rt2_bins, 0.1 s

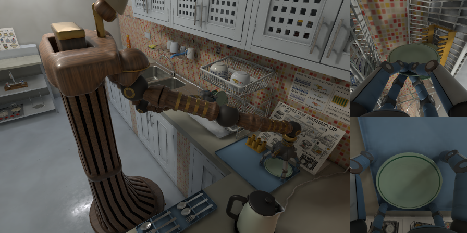R 785 -657 28, 0 0 -100, 69 72 0, 180, tips 0 -100 179, 100 0 179, 0 100 179, -100 0 179. L 775 -43 219, 93 23 -30, -8 -66 -75, 6, tips 0 11 177, 11 -1 178, -1 -15 178, -12 -3 178. Base. Camera -224 -1110 980, 44 72 -54, 85 -52 0

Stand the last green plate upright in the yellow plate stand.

0 128 128 128 128 128 128 23 128 130 128 126 128 128 128 126 128 130 128 128 140 129 125 128 128 128 255 128 128 128 128 128 128 128 128 128 128 128 128 128 128 128
